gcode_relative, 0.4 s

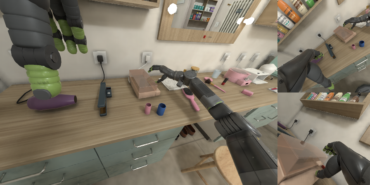R 759 -312 879, 53 50 -68, 50 46 73, 74, tips 15 2 124, 21 92 125, 4 91 125, -12 91 122, -28 91 109. L 369 18 1138, 0 0 -100, -100 0 0, 96, tips 15 12 123, 21 -106 124, 4 -106 125, -13 -107 122, -28 -104 102. Camera 236 -29 1181, 74 -27 -61, -28 -96 8

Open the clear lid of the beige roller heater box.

T1 G91 G1 X22.7 Y20.2 Z-3.8 A0.0 B0.0 C0.0 S53.9
T1 M100 (thumb) 0.0 9.5 0.0
T1 M100 (index) -0.1 -5.3 0.0
T1 M100 (middle) 0.0 -2.3 0.0
T1 M100 (ring) 0.0 -2.7 0.0
